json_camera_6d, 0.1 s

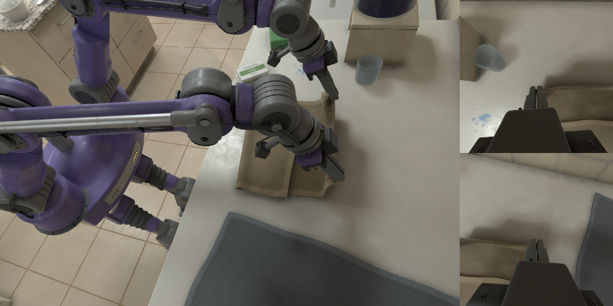R 217 41 555, 64 47 61, -15 86 -49, 3. L 248 -143 661, 58 49 66, -15 85 -50, 3. Camera 594, -18 -52 -84
{"right": {"position": [0.217, 0.041, 0.555], "rotation": [0.754, -0.223, -0.618, -0.152, 0.856, -0.495], "gripper": 0.003}, "left": {"position": [0.248, -0.143, 0.661], "rotation": [0.804, -0.189, -0.565, -0.151, 0.853, -0.500], "gripper": 0.003}}

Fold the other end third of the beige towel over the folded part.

{"right": {"position": [0.187, 0.034, 0.550], "rotation": [0.675, -0.271, -0.686, -0.162, 0.853, -0.497], "gripper": 0.000}, "left": {"position": [0.217, -0.151, 0.658], "rotation": [0.721, -0.248, -0.647, -0.150, 0.856, -0.495], "gripper": 0.000}}
